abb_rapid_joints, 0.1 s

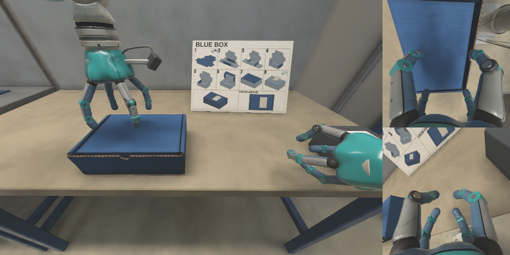R joints 89 45 -147 142 -15 -89 -37, 360 -248 879, 79 12 -60, -58 -14 -80, 40, tips 0 -27 123, 26 0 123, 0 26 123, -26 0 123. L joints 76 47 -74 105 -93 85 -62, 422 156 939, -6 0 -100, -70 -71 4, 108, tips 0 60 123, 61 0 123, 0 -61 124, -61 0 124. Torso joints 478. Base. Head 0 36. Camera 164 0 1086, 81 0 -59, 0 -100 0
T_ROB_R: MoveAbsJ [89.3,45.0,-146.9,141.6,-14.5,-88.7,-37.3], vmax, fine, tool0;
T_ROB_R: g_MoveTo 39.5;
T_ROB_R: Set_thumb [0.0,-26.6,122.9];
T_ROB_R: Set_index [26.2,0.0,123.2];
T_ROB_R: Set_middle [0.0,26.4,123.3];
T_ROB_R: Set_ring [-26.2,0.0,122.8];
T_ROB_L: MoveAbsJ [75.7,47.0,-74.4,105.0,-92.7,85.2,-61.8], vmax, fine, tool0;
T_ROB_L: g_MoveTo 108.2;
T_ROB_L: Set_thumb [0.0,60.4,123.2];
T_ROB_L: Set_index [60.9,0.0,123.5];
T_ROB_L: Set_middle [0.0,-61.3,123.8];
T_ROB_L: Set_ring [-61.4,0.0,123.6];
Set_torso [477.6];
Set_base [0.0,0.0,0.0];
Set_head [0.0,36.0];

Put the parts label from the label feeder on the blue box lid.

T_ROB_R: MoveAbsJ [82.9,44.7,-146.7,138.0,-23.3,-94.3,-42.7], vmax, fine, tool0;
T_ROB_R: g_MoveTo 39.7;
T_ROB_R: Set_thumb [0.0,-26.3,122.8];
T_ROB_R: Set_index [26.4,0.0,123.0];
T_ROB_R: Set_middle [0.0,26.2,123.1];
T_ROB_R: Set_ring [-26.6,0.0,122.9];
T_ROB_L: MoveAbsJ [75.6,47.1,-74.2,104.5,-92.7,85.3,-62.5], vmax, fine, tool0;
T_ROB_L: g_MoveTo 93.8;
T_ROB_L: Set_thumb [0.0,54.4,123.2];
T_ROB_L: Set_index [49.9,0.0,123.5];
T_ROB_L: Set_middle [0.0,-51.3,123.8];
T_ROB_L: Set_ring [-50.4,0.0,123.6];
Set_torso [479.1];
